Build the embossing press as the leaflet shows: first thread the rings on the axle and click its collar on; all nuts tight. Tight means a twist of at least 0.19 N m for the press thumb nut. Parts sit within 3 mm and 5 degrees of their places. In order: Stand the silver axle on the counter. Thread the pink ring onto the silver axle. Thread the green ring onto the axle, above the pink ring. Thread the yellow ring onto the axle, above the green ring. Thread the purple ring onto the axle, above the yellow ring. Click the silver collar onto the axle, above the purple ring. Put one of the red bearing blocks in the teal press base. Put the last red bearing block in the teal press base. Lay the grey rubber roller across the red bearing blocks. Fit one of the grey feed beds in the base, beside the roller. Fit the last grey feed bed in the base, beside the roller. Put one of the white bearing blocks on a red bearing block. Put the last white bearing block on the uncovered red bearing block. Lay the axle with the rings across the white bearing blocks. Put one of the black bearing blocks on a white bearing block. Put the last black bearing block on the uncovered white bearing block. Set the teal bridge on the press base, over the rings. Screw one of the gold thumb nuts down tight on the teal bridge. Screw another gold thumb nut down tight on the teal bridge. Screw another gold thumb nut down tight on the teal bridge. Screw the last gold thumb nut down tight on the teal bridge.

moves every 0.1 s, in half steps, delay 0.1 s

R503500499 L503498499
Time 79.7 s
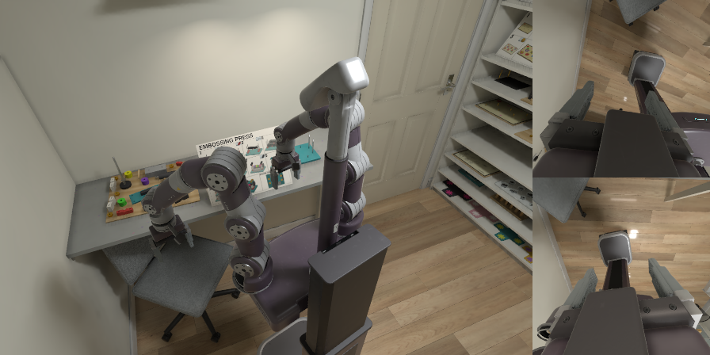C540 R506713488500600500585500553094e547617448 L411713408500600500585500553094e466616392

R514498504
R533498510
R557498517
R577498523
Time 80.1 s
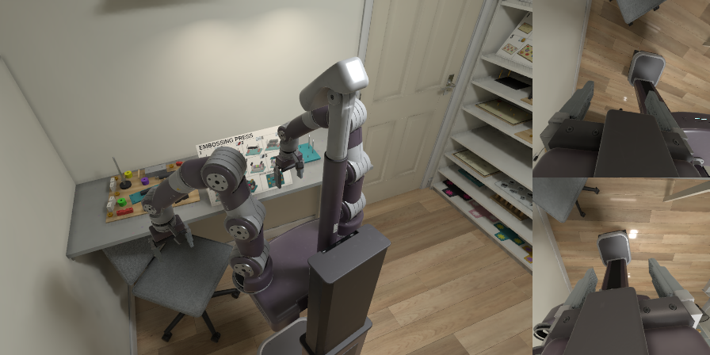C540 R512713490500600500585500553094e549616446 L411713408500600500585500553094e466616392

R588498524
R591498523
R591498526 L500500500
R591500526
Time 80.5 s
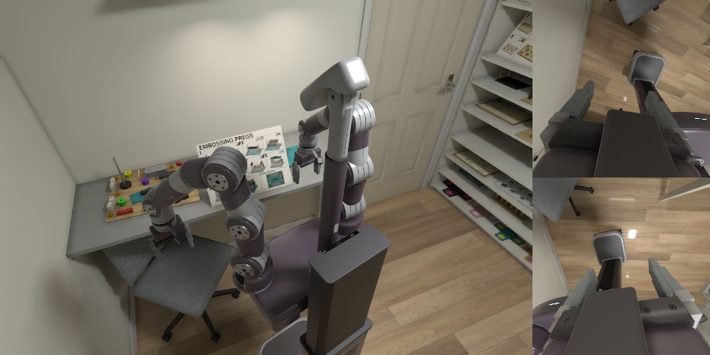C540 R532712496499600500585501553094e553616443 L412713408500600500585500553094e466616392

R590500525
R589500527
R589500527
R589500527
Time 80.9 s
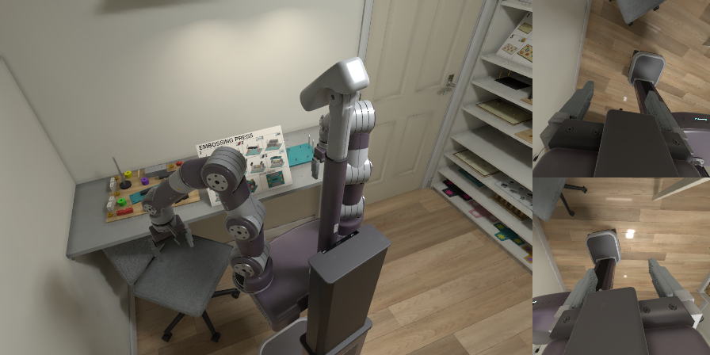C540 R551712501499600500585502553094e554616445 L411713408500600500585500553094e466616392

R590500525
R591500523
R588498524
R588498524
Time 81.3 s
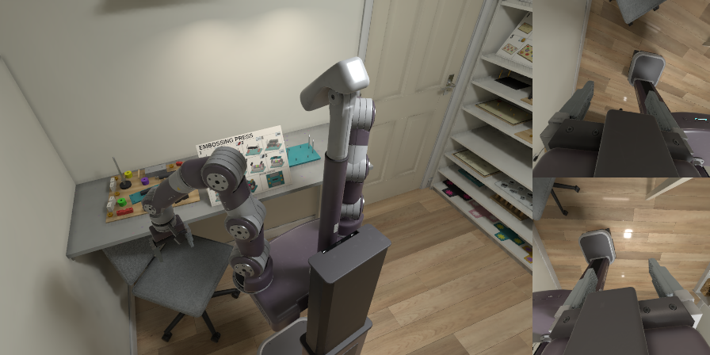C540 R570712507499600500585501553094e557617451 L412713408500600500585500553094e466616392

R590498525
R591498526
R576500522
R552500514
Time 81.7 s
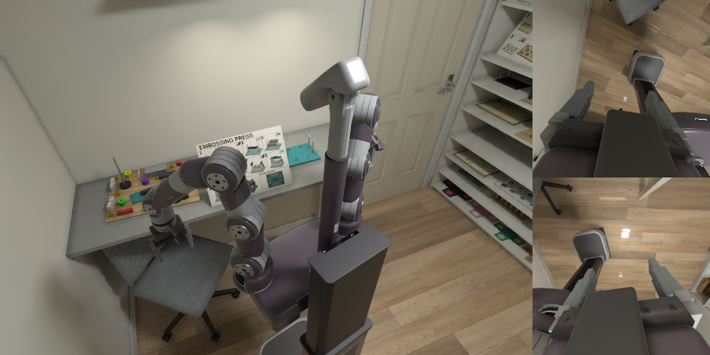C540 R588712512499600500585501553094e564619459 L412713408500600500585500553094e466616392

R528500507
hold
hold
hold
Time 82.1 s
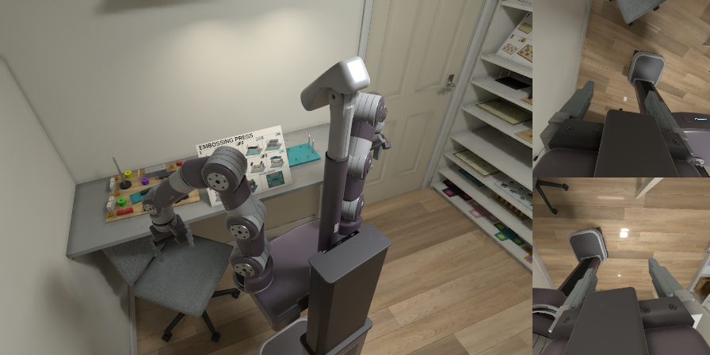C540 R592712513500600500585500553094e565619461 L412713408500600500585500553094e466616392

R500498500
B503500498
B512499495
B524497490
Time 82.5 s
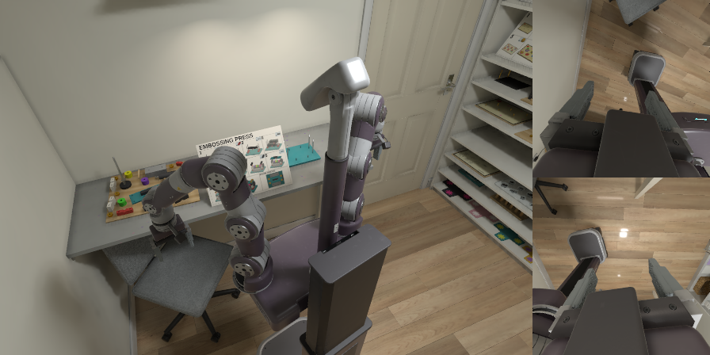C540 R592712514500600500585500553094e564619462 L411712409500600500585500553094e465616395

B536495484
B546494479
B553494476
B559493473
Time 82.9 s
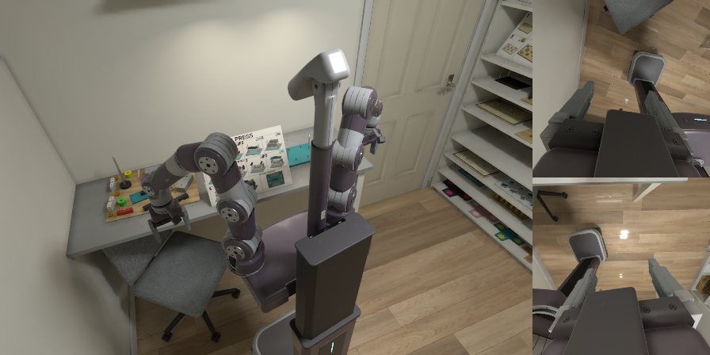C540 R590712528500600500588500547094e560619477 L403713435500600500588500547094e456616416

B562492472
B563492472
B561492473
B557492474
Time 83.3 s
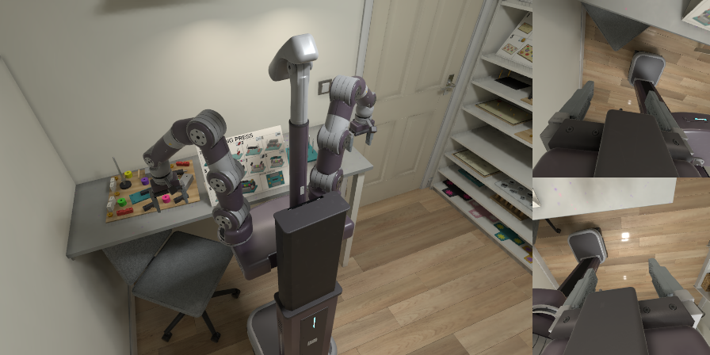C540 R589712547500600500592500540094e555619499 L395713470500600500592500540094e447616446

B550493477
B541495481
B531497486
B520498491
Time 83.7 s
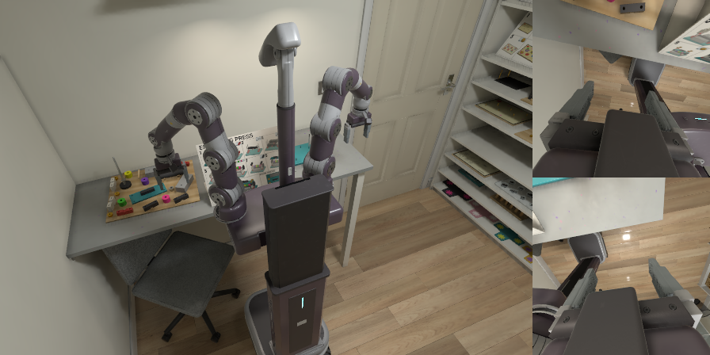C540 R590712561500600500594500534094e553619514 L392713496500600499594500534094e443616468

hold
L500498494
hold
hold
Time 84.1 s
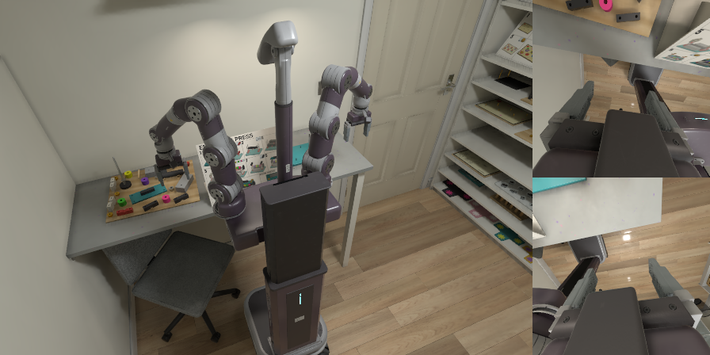C540 R591712561500600500594500533094e553619515 L392713497500600500594500534094e442616470

hold
hold
hold
hold
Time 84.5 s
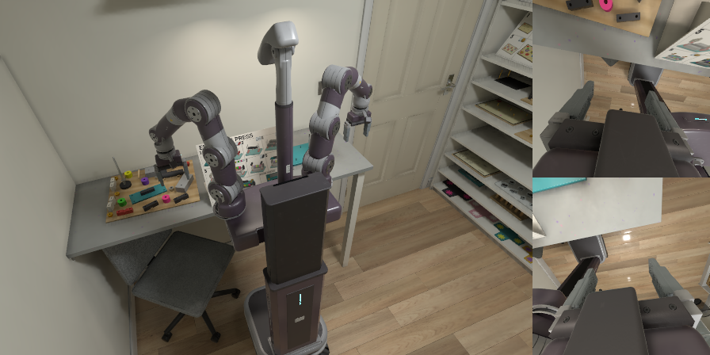C540 R590712562500600500594500534094e553619515 L392713498500600500594500533094e442616470

hold
B502503500
B508513500
B516526500
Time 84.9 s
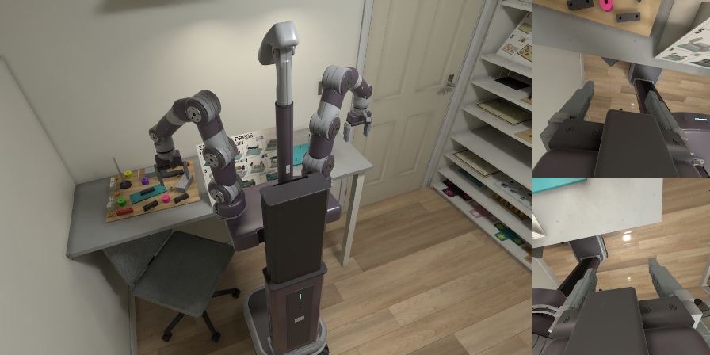C540 R589713561499600500594501534094e550619516 L391712497499600500594501533094e439616471

B523537500
B527544500
B528546500
B526543500
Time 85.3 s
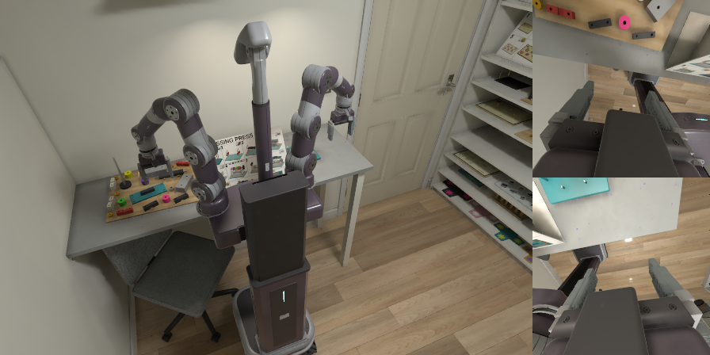C540 R566712566500600500594500534094e529619520 L367713502500600500594500534094e418616475

B521534499
B514523499
hold
hold
